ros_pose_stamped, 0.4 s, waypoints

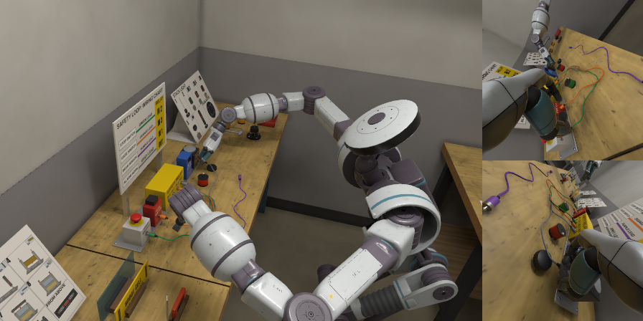R 792 -437 840, 41 -2 -91, 25 96 9, 1, tips 25 43 133, 27 73 135, 9 56 78. L 806 127 950, 39 -17 -91, 21 97 -9, 15, tips 24 -33 133, 26 -83 135, 9 -54 92. Base. Camera 638 1125 1838, -2 -85 -53, -100 -3 8
right_pose: {position: {x: 0.7923, y: -0.4366, z: 0.8402}, orientation: {x: 0.132, y: 0.968, z: 0.017, w: 0.211}}
right_gripper: {position: 0.0010}
right_thumb: {thumb_x: 0.0248, thumb_y: 0.0427, thumb_z: 0.1333}
right_index: {index_x: 0.0272, index_y: 0.0726, index_z: 0.1349}
right_middle: {middle_x: 0.0087, middle_y: 0.0556, middle_z: 0.0785}
left_pose: {position: {x: 0.8064, y: 0.1272, z: 0.9502}, orientation: {x: 0.095, y: 0.971, z: -0.065, w: 0.207}}
left_gripper: {position: 0.0149}
left_thumb: {thumb_x: 0.0244, thumb_y: -0.0332, thumb_z: 0.1333}
left_index: {index_x: 0.0256, index_y: -0.0832, index_z: 0.1351}
left_middle: {middle_x: 0.0086, middle_y: -0.0539, middle_z: 0.0923}
base: {forward: 0.0000, left: 0.0000, turn_left: 0.000}

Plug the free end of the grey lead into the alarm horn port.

right_pose: {position: {x: 0.7972, y: -0.4348, z: 0.8357}, orientation: {x: 0.132, y: 0.968, z: 0.017, w: 0.211}}
right_gripper: {position: 0.0000}
right_thumb: {thumb_x: 0.0254, thumb_y: 0.0477, thumb_z: 0.1305}
right_index: {index_x: 0.0279, index_y: 0.0685, index_z: 0.1328}
right_middle: {middle_x: 0.0087, middle_y: 0.0553, middle_z: 0.0787}
left_pose: {position: {x: 0.8065, y: 0.1273, z: 0.9501}, orientation: {x: 0.095, y: 0.971, z: -0.065, w: 0.207}}
left_gripper: {position: 0.0155}
left_thumb: {thumb_x: 0.0245, thumb_y: -0.0331, thumb_z: 0.1333}
left_index: {index_x: 0.0256, index_y: -0.0834, index_z: 0.1351}
left_middle: {middle_x: 0.0087, middle_y: -0.0539, middle_z: 0.0921}
base: {forward: -0.0001, left: 0.0001, turn_left: 0.000}
